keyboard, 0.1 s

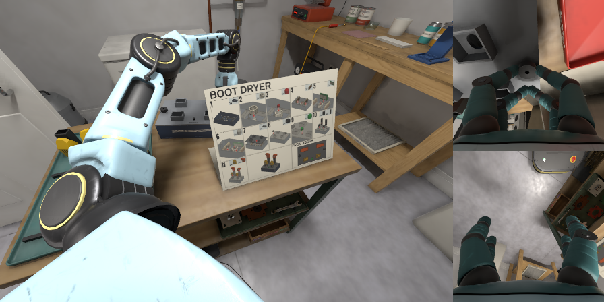R 413 289 -10, 0 100 0, -74 0 67, 112, tips 19 -66 131, 19 66 131, -19 66 131, -19 -66 131. L -3 375 564, -2 96 -26, 99 0 -11, 21, tips 19 16 130, 19 -20 130, -19 -5 128, -19 6 127. Base. Head 42 48. Camera 472, 0 74 67, 100 0 0

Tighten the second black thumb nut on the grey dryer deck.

L> a1 e4 x15
